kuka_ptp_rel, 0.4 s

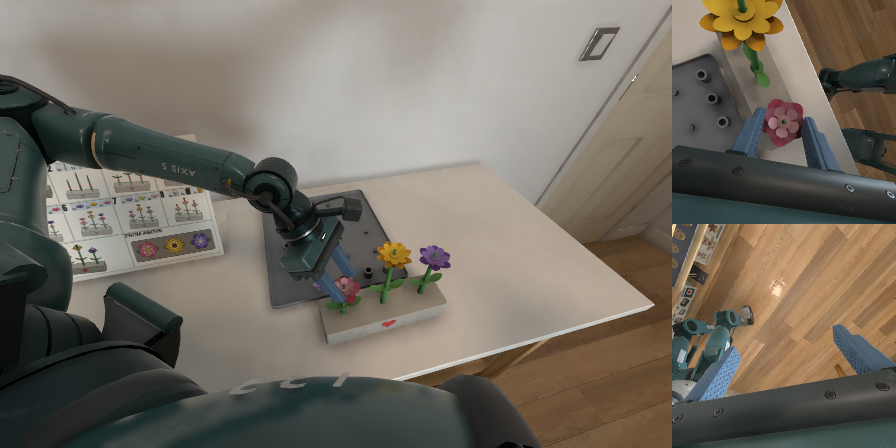R joints 121 1 82 108 59 87 70, 230 -542 1149, 0 0 -100, 0 -100 0, 110. L joints 106 64 -119 133 -84 46 -23, 337 137 969, 5 -50 -87, -100 -9 -1, 44. Torso joints 426. Base. Head 26 44. Camera 103 36 1358, 65 31 -70, 44 -90 0

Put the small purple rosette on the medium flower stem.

R: PTP_REL {A1 0.02, A2 -0.06, A3 -0.03, A4 0.07, A5 -0.02, A6 0.00, A7 -0.03}
L: PTP_REL {A1 0.29, A2 1.42, A3 0.42, A4 -0.79, A5 1.89, A6 1.13, A7 -2.71}
L: GRIP(47.0)
